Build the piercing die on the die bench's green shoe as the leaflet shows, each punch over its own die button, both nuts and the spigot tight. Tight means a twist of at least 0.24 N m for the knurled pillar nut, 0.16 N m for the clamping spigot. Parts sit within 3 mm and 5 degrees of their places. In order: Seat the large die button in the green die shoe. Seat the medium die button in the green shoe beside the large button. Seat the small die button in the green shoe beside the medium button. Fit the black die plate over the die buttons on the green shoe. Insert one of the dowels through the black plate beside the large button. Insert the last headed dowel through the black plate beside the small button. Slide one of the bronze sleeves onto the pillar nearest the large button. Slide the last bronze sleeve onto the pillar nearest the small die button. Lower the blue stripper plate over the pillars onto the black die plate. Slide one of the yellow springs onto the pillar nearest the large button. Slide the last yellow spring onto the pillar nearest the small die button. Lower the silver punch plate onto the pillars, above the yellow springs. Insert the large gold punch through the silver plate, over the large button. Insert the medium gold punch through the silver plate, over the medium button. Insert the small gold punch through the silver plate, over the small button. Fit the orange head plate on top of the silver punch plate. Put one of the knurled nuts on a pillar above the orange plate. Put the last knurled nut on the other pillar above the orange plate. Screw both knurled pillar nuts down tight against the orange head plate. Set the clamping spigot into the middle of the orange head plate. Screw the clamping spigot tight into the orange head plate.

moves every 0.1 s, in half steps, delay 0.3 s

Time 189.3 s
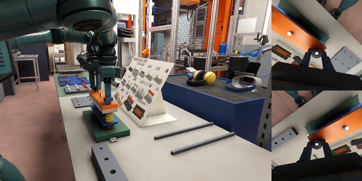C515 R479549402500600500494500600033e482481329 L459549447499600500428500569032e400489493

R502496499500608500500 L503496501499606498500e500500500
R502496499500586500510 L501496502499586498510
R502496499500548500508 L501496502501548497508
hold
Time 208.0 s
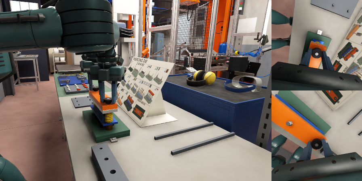C515 R479549402500600500598500481032e483492328 L459550447500600500585500553032e400478490

R498500501500586500500e499490503 L500500500500586500500e499508503
R498500501500606500500 L500500500500606500500
R498500501500612500500 L500498500500612500500
R500500500500614500500 L501498502500612500500e499512506
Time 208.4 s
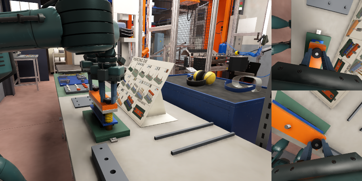C515 R479549402500600500592500461031e483492328 L459550447500600500594500535031e400478490

R500500500500614500500 L501498502499612498500
R500500500500614500500 L501498502499614498500e499508503
R500498500500610500500 L501498502501610497500
R500498500500612500500e498488501 L503498501501612497500
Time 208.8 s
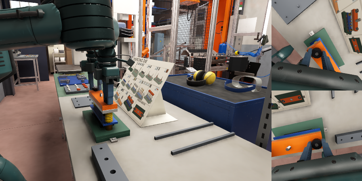C515 R479550402500600500535500406031e483490328 L459550447500600500590500457031e400481491

R500498500500612500500 L503498501499612498500
R500498500500614500500 L503498501499612498500e499508503
R500498500500612500500 L503498501499612498500
R500498500500612500500 L503498501499614498500
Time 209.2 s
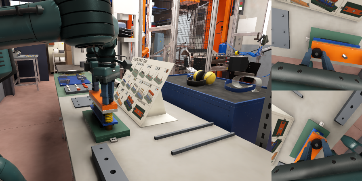C515 R479550402500600500457500410031e483489328 L459551447500600500531500405031e400483492

R500498500500612500500e498486501 L503498501499612498500e498504501
R500498500500612500500 L502496499499612498500
R500498500500612500500 L502496499499612498500
R500498500500612500500 L502496499499612498500
